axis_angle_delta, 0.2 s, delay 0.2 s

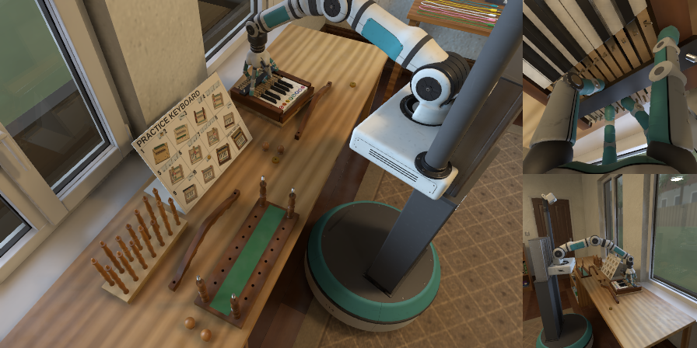R 763 -14 80, 4 -7 -100, 99 17 3, 38, tips 0 -27 146, 98 -32 141, 16 22 146, -16 22 146, -93 -30 143. Base. Camera -159 909 1017, 44 -45 -77, -71 -70 0

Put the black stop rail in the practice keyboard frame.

position: -0.1 0.0 0.3; rotation: -0.94 -0.30 -0.15 0.7; gripper: 3.8; thumb: 0.0 0.1 0.0; index: 0.2 0.0 -0.1; middle: 0.0 0.0 0.0; ring: -0.1 0.1 0.0; little: 0.0 0.0 0.0
